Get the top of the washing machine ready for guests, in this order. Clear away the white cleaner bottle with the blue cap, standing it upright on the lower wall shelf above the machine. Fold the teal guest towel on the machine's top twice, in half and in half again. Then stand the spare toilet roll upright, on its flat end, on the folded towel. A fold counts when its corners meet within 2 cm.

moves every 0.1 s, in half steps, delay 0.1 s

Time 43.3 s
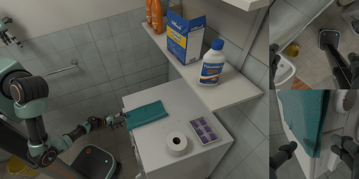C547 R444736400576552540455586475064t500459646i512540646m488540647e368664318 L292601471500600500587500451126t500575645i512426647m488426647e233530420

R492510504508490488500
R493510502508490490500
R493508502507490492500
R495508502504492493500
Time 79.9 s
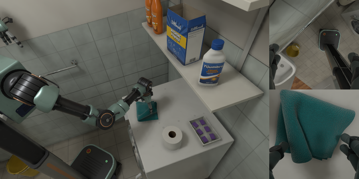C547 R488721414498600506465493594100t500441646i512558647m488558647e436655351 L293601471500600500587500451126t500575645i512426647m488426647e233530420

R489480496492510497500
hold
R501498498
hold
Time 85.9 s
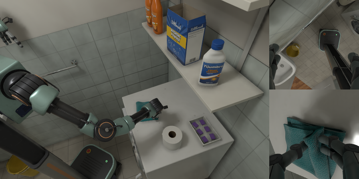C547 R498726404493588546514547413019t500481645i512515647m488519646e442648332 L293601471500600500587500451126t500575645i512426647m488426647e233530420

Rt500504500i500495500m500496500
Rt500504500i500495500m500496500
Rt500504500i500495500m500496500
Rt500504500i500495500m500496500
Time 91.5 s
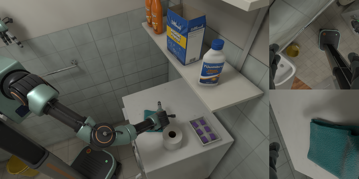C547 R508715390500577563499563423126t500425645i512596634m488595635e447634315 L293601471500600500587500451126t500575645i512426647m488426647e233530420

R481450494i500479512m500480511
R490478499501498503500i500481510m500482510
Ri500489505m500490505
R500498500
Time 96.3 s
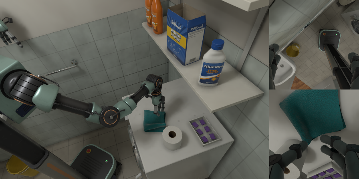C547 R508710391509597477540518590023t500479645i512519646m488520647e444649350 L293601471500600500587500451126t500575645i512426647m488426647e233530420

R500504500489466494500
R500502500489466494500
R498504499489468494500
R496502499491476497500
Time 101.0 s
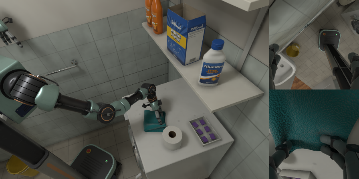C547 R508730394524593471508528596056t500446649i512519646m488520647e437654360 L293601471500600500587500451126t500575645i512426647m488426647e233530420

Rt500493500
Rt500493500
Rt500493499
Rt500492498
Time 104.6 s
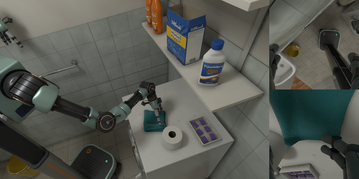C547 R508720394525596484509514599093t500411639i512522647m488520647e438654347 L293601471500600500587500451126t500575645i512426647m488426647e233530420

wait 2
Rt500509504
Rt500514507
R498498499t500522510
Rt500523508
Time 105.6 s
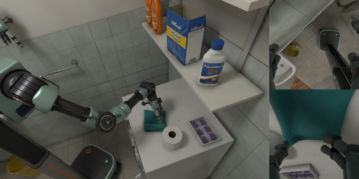C547 R508720394525596484509514599059t500445650i512522647m488520647e438654347 L293601471500600500587500451126t500575645i512426647m488426647e233530420

Rt500510499
Rt500510498
Rt500510498
Rt500510497
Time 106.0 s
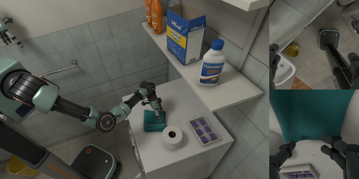C547 R508720394525596484509514599046t500458649i512522647m488520647e438654347 L293601471500600500587500451126t500575645i512426647m488426647e233530420

R499498497500498500500t500510497
R500502494503490503500
R504506489505480504500
R505510485507474504500
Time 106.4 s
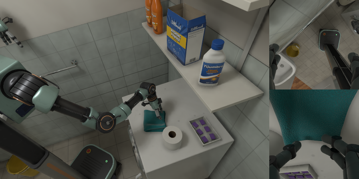C547 R508721394524596487504513599037t500467646i512522647m488520647e439653346 L293601471500600500587500451126t500575645i512426647m488426647e233530420

R503516484507474504500
R500520487505482504500
R499522489502490501500
R499522496
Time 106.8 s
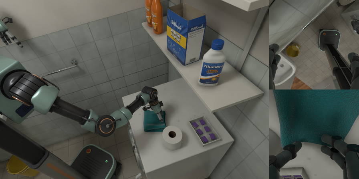C547 R509726391523597494488509599036t500468646i512522647m488520647e439652341 L293601471500600500587500451126t500575645i512426647m488426647e233530420

R499518497
R499510497
hold
hold
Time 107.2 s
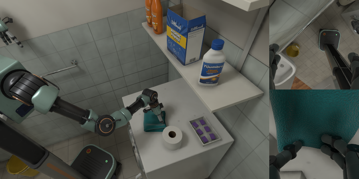C547 R509728391524597494487509599036t500468646i512522647m488520647e439653342 L293601471500600500587500451126t500575645i512426647m488426647e233530420

hold
hold
R498502499
R498506499
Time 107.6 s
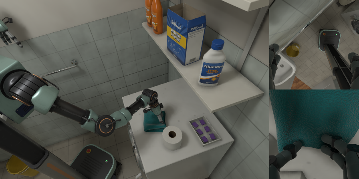C547 R509729391524597494487509599037t500468646i512522647m488520647e438653342 L293601471500600500587500451126t500575645i512426647m488426647e233530420

R498508499
R499508497
R497508497
R497508497
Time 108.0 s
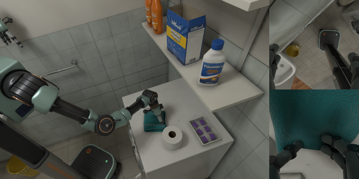C547 R509730391524597494487509599036t500468646i512522647m488520647e438653342 L293601471500600500587500451126t500575645i512426647m488426647e233530420

R497510497
R499496497
hold
hold
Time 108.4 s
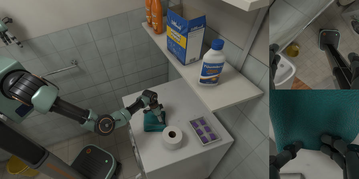C547 R509730391524597495487509599036t500468646i512521647m488520647e438654343 L292601471500600500587500451126t500575645i512426647m488426647e233530420

hold
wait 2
R499500497t500484500
Rt500480500
Rt500489501
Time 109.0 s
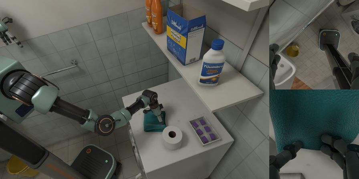C547 R509730391524597494487509599039t500465646i512522647m488520647e438653342 L293601471500600500587500451126t500575645i512426647m488426647e233530420

Rt500495502
Rt500498502
Rt500496501
Rt500494501
Rt500494501
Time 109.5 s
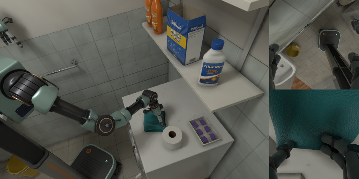C547 R509730391524597494487509599054t500450648i512522647m488520647e438653342 L293601471500600500587500451126t500575645i512426647m488426647e233530420

Rt500494500
Rt500493500
Rt500493500
Rt500493500
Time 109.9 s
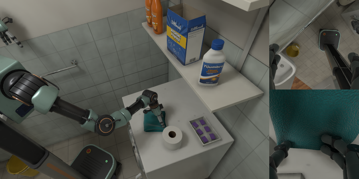C547 R509730391524597494487509599061t500443649i512522647m488520647e438653342 L293601471500600500587500451126t500575645i512426647m488426647e233530420

Rt500493499
Rt500492499
R499498497t500492498
R499492497t500493498
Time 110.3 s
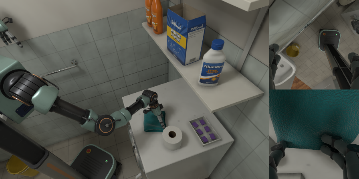C547 R509730391524597494487509599072t500432648i512522647m488520647e438653342 L293601471500600500587500451126t500575645i512426647m488426647e233530420

R499482497t500492498
R500472500t500494498
R499464502502500501500t500495498
R499456502
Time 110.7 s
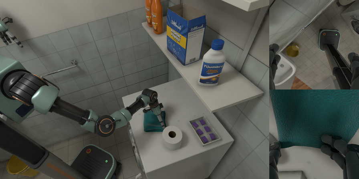C547 R509727391524597494487509599080t500424646i512522647m488520647e439653341 L293601471500600500587500451126t500575645i512426647m488426647e233530420

R499450504
R501454504
hold
R500490500
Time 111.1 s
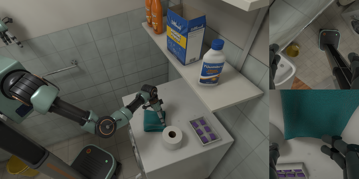C547 R509718392523597495487508599082t500422644i512522647m488520647e441650338 L293601471500600500587500451126t500575645i512426647m488426647e233530420

hold
hold
R499468496499504497500t500504501i500513500m500513501
R499438489500510494500t500519501i500533500m500534501
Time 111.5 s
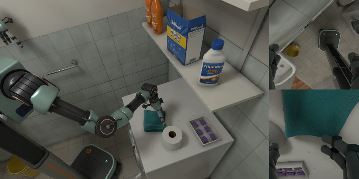C547 R509717392523597495487508599082t500422644i512522647m488520647e441650337 L293601471500600500587500451126t500575645i512426647m488426647e233530420

R498436470500518487500t500509500i500541499m500542500
R494456449498526482500t500497499i500536499m500538499
R494472437499530478500
R497482429500530477500t500493500i500513498m500514498
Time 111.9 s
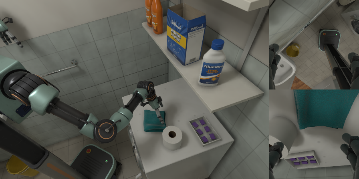C547 R509705385532594490503510599119t500429645i512565648m488565648e444644328 L293601471500600500587500451126t500575645i512426647m488426647e233530420

R497492427501528477500i500506499
R499496428501530477500
R501500430501528477500
R500504432503526478500
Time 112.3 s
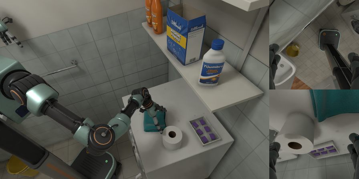C547 R510704370545588482525506597126t500425645i512574646m488574646e446633314 L293601471500600500587500451126t500575645i512426647m488426647e233530420

R501504441504522482500
R501504454503516486500
R501502473503510492500
hold
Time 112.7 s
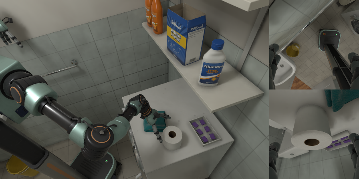C547 R511705358553582478539500592126t500425645i512574646m488574646e448622307 L293601471500600500587500451126t500575645i512426647m488426647e233530420

hold
hold
R508512494498500499500
R518528489
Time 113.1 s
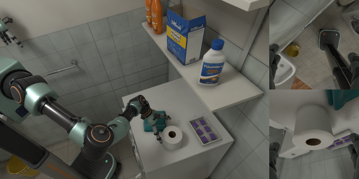C547 R511705358553582477540500592126t500425645i512574646m488574646e448622307 L293601471500600500587500451126t500575645i512426647m488426647e233530420

R524540487
R526544486
R526542486
R524538487
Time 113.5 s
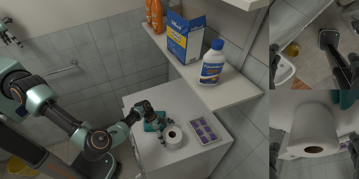C547 R517716355552582477540501592126t500425645i512574646m488574646e442636311 L293601471500600500587500451126t500575645i512426647m488426647e233530420

R520528492
R513522492
R506512494
hold
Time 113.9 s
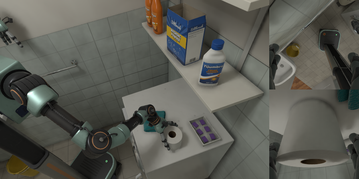C547 R520721354552582477540501592126t500425645i512574646m488574646e440640314 L293601471500600500587500451126t500575645i512426647m488426647e233530420

hold
R498496499
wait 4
R498496499
hold
hold
R498498499
Rt500509500i500491500m500491500
Rt500512500i500488500m500488500
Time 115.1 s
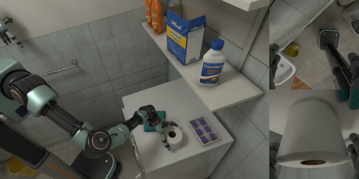C547 R521721354553582477540500592126t500425645i512573647m488574646e440641314 L293601471500600500587500451126t500575645i512426647m488426647e233530420

Rt500512500i500489500m500488500
Rt500509500i500489500m500489500
Rt500500501i500498500m500498500
Ri500499501m500499501
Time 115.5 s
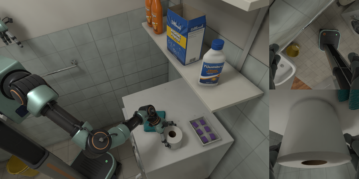C547 R521721354553582477540500592105t500437646i512560647m488560647e440641314 L293601471500600500587500451126t500575645i512426647m488426647e233530420

Rt500506502i500496501m500495501
Rt500514503i500490502m500491502
Rt500513502
Rt500514501i500486501m500487501
hold
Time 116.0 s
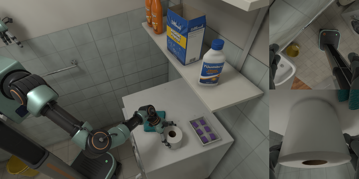C547 R521721354553582477540500592100t500441647i512558647m488558647e440641314 L293601471500600500587500451126t500575645i512426647m488426647e233530420

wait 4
Rt500513500i500486500m500487500
hold
R498496499
hold
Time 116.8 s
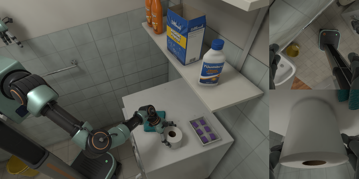C547 R521721354553582477540500592095t500442646i512554647m488555647e440641314 L293601471500600500587500451126t500575645i512426647m488426647e233530420

hold
R499484497
R501462496
R501438496
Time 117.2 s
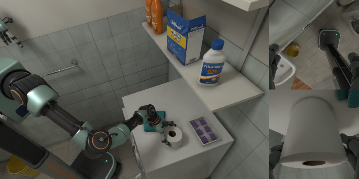C547 R521719354553582477540500592093t500443646i512553647m488553647e441640314 L293601471500600500587500451126t500575645i512426647m488426647e233530420

R499418497
R487420514500496500500
R469436540499488502500
R457462564499482502500t500516500i500486500m500487500
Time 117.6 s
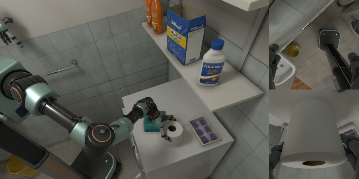C547 R519703357554582479536500593092t500444646i512553647m488553647e450620309 L293601471500600500587500451126t500575645i512426647m488426647e233530420

R453482577500480500500
R453494583500480500500
R453498581500480500500
R453498581500478500500
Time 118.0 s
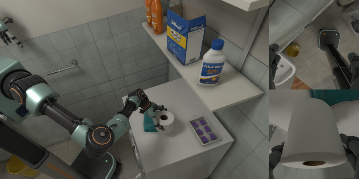C547 R509701374556582487522501598091t500445646i512552647m488553647e445633312 L293601471500600500587500451126t500575645i512426647m488426647e233530420

R451498581501478498500t500513500i500487500m500488500
R456510574501482498500t500512500i500488500m500489500
R461534565503484499500t500511500i500489500m500490500
R471554547502488501500t500509500i500491500m500491500
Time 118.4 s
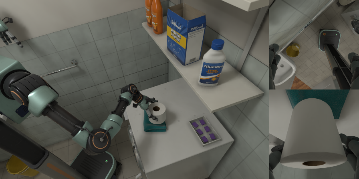C547 R501703389557582494510501599090t500445646i512552647m488552647e437646318 L293601471500600500587500451126t500575645i512426647m488426647e233530420

R483562524500494500500t500508501i500492500m500493500
R494554506t500507501i500493500m500494500
R497538497t500506501i500494500m500495500
R497520497t500506501i500495500m500496500
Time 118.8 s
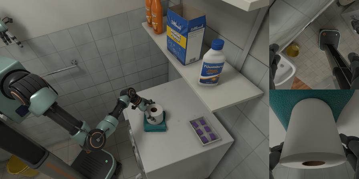C547 R499716394557582496506501600092t500443645i512552647m488552647e427658327 L293601471500600500587500451126t500575645i512426647m488426647e233530420

R497508497
hold
Rt500507501m500494501
Rt500509501i500493501
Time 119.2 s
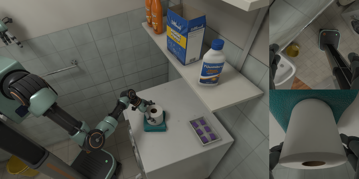C547 R498716393557582496506500600093t500443645i512553647m488553646e426658327 L292601471500600500587500451126t500575645i512426647m488426647e233530420

R499502497t500504500i500496500m500497500
Rt500501500i500499500m500500499
Rt500499500i500501500m500501500
Rt500498500i500503500m500503500
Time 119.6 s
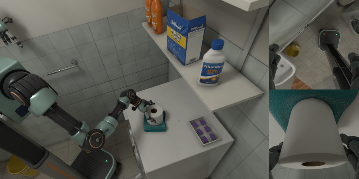C547 R498717394557582496506500600096t500441645i512554646m488554646e426659327 L293601471500600500587500451126t500575645i512426647m488426647e233530420

Rt500497500i500504500m500504500
Rt500493500i500508500m500508500
Rt500485499i500515500m500515500
Rt500488500i500511501m500516500
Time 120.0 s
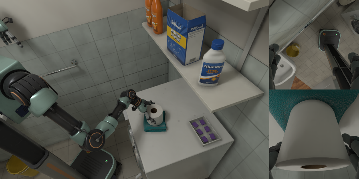C547 R498717393557582496506500600108t500435645i512560647m488561646e426659327 L293601471500600500587500451126t500575645i512426647m488426647e233530420

Rt500494501i500510500
Rt500498501i500505500m500504500
hold
hold
hold
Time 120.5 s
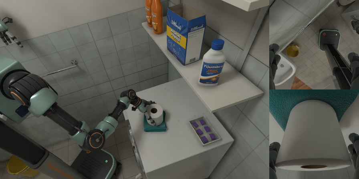C547 R498717393557582496506500600126t500425645i512574647m488574646e426658327 L293601471500600500587500451126t500575645i512426647m488426647e233530420

hold
hold
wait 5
R490484499
R475462500
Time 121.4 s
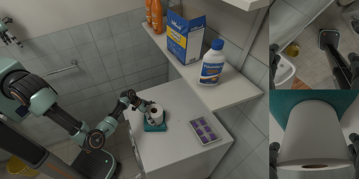C547 R498717393557582496506500600126t500424645i512574647m488574646e426658327 L293601471500600500587500451126t500575645i512426647m488426647e233530420

R461440502
R453424503
R453416503
R457412502
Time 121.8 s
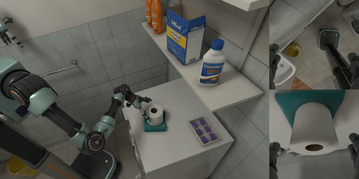C547 R489701394557582497506500600126t500424645i512574647m488574646e429655321 L293601471500600500587500451126t500575645i512426647m488426647e233530420

R464420500498500499500
R471432499
R481450500
R492476499
